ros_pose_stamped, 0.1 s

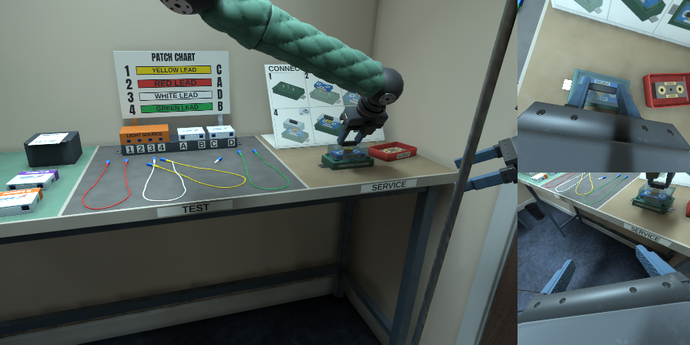R 497 -138 97, 49 71 -51, 84 -53 8, 110. L 827 -22 77, 60 11 -79, 19 -98 0, 47. Base. Camera -95 322 341, 93 -8 -36, -8 -100 1
right_pose: {position: {x: 0.4966, y: -0.1377, z: 0.0971}, orientation: {x: -0.752, y: -0.435, z: -0.450, w: 0.209}}
right_gripper: {position: 0.1100}
left_pose: {position: {x: 0.8271, y: -0.0217, z: 0.0768}, orientation: {x: -0.942, y: -0.089, z: -0.321, w: 0.030}}
left_gripper: {position: 0.0467}
base: {forward: 0.0000, left: 0.0000, turn_left: 0.000}

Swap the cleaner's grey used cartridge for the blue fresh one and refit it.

right_pose: {position: {x: 0.4971, y: -0.1378, z: 0.0971}, orientation: {x: -0.752, y: -0.435, z: -0.449, w: 0.209}}
left_pose: {position: {x: 0.8276, y: -0.0208, z: 0.0657}, orientation: {x: -0.943, y: -0.089, z: -0.319, w: 0.029}}
left_gripper: {position: 0.0369}
